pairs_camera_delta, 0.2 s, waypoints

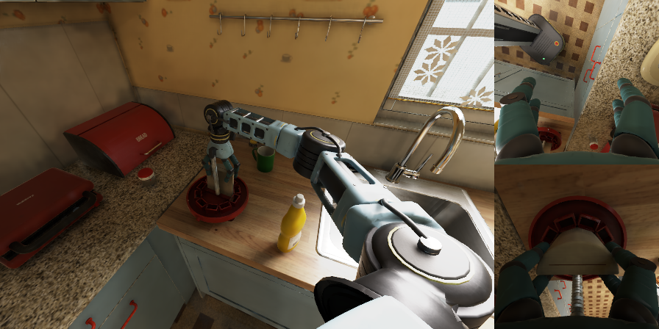R -94 30 702, -5 82 57, 89 30 -35, 77, tips 19 -45 131, 19 48 131, -19 35 131, -19 -38 132. L -368 247 200, 0 77 64, -99 -7 8, 112, tips 19 66 131, 19 -66 131, -19 -66 131, -19 66 131. Base. Head -39 40. Camera 1502, 0 -77 -64

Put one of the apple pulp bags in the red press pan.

R: position x=+0 y=+2 z=+1 rotation rx=-0.2 ry=+0.0 rz=+0.0 grip=-14 thumb thumb_x=-1 thumb_y=+2 thumb_z=+0 index index_x=+0 index_y=-3 index_z=+0 middle middle_x=+2 middle_y=+1 middle_z=+0 ring ring_x=+1 ring_y=+0 ring_z=+0 | L: position x=+0 y=+0 z=+1 rotation rx=-0.1 ry=+0.0 rz=+0.0 | base forward=+0 left=+0 turn_left=+0.0
